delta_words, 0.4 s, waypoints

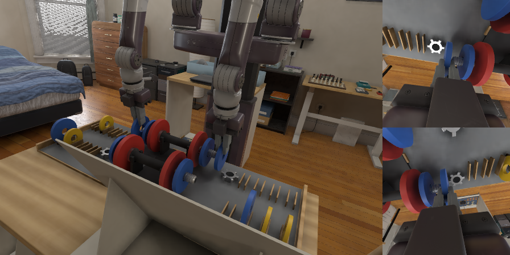R -156 339 747, 10 98 18, -88 0 48, 12. L 125 339 596, 10 98 18, -88 0 48, 12. Base. Camera 455, 4 43 90, 100 -9 0

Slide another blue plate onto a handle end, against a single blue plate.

R right 15 down 2 near 8 tipaway 0 close 12 L left 16 down 3 away 9 tipaway 0 close 12 B500500500
